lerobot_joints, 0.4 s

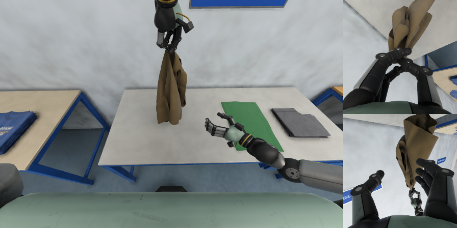R joints 79 88 -136 135 35 -2 -37, 461 -217 1109, 79 59 -18, -60 80 0, 72, tips 0 -46 145, 23 44 147, 0 44 147, -23 44 147. L joints 141 2 -120 74 -70 38 112, 622 6 1383, 34 -2 -94, -62 75 -24, 0, tips 0 2 139, 23 14 139, 0 -10 150, -23 14 139. Torso joints 859. Base. Head 0 52. Camera 130 -3 1579, 61 0 -79, 0 -100 0
{"right_j1.pos": 79.3, "right_j2.pos": 88.4, "right_j3.pos": -135.7, "right_j4.pos": 135.5, "right_j5.pos": 34.8, "right_j6.pos": -1.6, "right_j7.pos": -37.5, "right_grip.pos": 57, "right_thumb_x.pos": 0.0, "right_thumb_y.pos": -45.9, "right_thumb_z.pos": 144.6, "right_index_x.pos": 23.0, "right_index_y.pos": 43.7, "right_index_z.pos": 146.5, "right_middle_x.pos": 0.0, "right_middle_y.pos": 43.7, "right_middle_z.pos": 146.5, "right_ring_x.pos": -23.0, "right_ring_y.pos": 44.2, "right_ring_z.pos": 146.5, "left_j1.pos": 141.4, "left_j2.pos": 1.9, "left_j3.pos": -120.0, "left_j4.pos": 73.9, "left_j5.pos": -70.1, "left_j6.pos": 38.1, "left_j7.pos": 112.1, "left_grip.pos": 0, "left_thumb_x.pos": 0.0, "left_thumb_y.pos": 2.3, "left_thumb_z.pos": 139.4, "left_index_x.pos": 23.0, "left_index_y.pos": 14.1, "left_index_z.pos": 138.8, "left_middle_x.pos": 0.0, "left_middle_y.pos": -10.2, "left_middle_z.pos": 150.2, "left_ring_x.pos": -23.0, "left_ring_y.pos": 14.3, "left_ring_z.pos": 139.1, "t1.pos": 858.9, "forward.pos": 0.0, "left.pos": 0.0, "turn_left.pos": 0.0, "pan.pos": 0.0, "tilt.pos": 51.9}

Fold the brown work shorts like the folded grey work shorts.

{"right_j1.pos": 79.3, "right_j2.pos": 88.4, "right_j3.pos": -135.8, "right_j4.pos": 135.5, "right_j5.pos": 34.9, "right_j6.pos": -1.6, "right_j7.pos": -37.5, "right_grip.pos": 57, "right_thumb_x.pos": 0.0, "right_thumb_y.pos": -45.9, "right_thumb_z.pos": 144.4, "right_index_x.pos": 23.0, "right_index_y.pos": 44.1, "right_index_z.pos": 146.5, "right_middle_x.pos": 0.0, "right_middle_y.pos": 44.1, "right_middle_z.pos": 146.5, "right_ring_x.pos": -23.0, "right_ring_y.pos": 43.9, "right_ring_z.pos": 146.5, "left_j1.pos": 141.5, "left_j2.pos": 1.9, "left_j3.pos": -120.0, "left_j4.pos": 73.9, "left_j5.pos": -70.2, "left_j6.pos": 38.1, "left_j7.pos": 112.1, "left_grip.pos": 0, "left_thumb_x.pos": 0.0, "left_thumb_y.pos": -11.7, "left_thumb_z.pos": 130.3, "left_index_x.pos": 23.0, "left_index_y.pos": 14.0, "left_index_z.pos": 139.1, "left_middle_x.pos": 0.0, "left_middle_y.pos": 16.1, "left_middle_z.pos": 137.3, "left_ring_x.pos": -23.0, "left_ring_y.pos": 14.4, "left_ring_z.pos": 139.1, "t1.pos": 859.0, "forward.pos": 0.1, "left.pos": 0.0, "turn_left.pos": 0.0, "pan.pos": 0.1, "tilt.pos": 51.8}
